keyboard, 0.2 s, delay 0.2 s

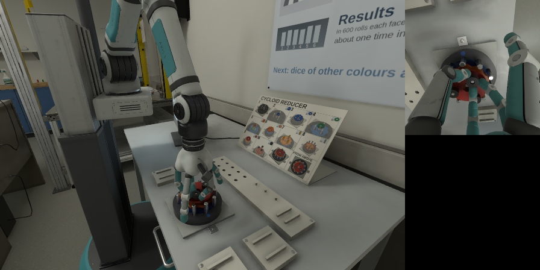R -29 353 433, 0 100 0, -82 0 57, 22, tips 0 -19 147, 89 -29 145, 12 15 147, -10 16 146, -89 -29 145. Base. Camera 436, -1 37 93, 100 3 0

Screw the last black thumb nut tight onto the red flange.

> q21 z8 thumb 0 -2 0 middle 1 1 0 ring -1 1 0
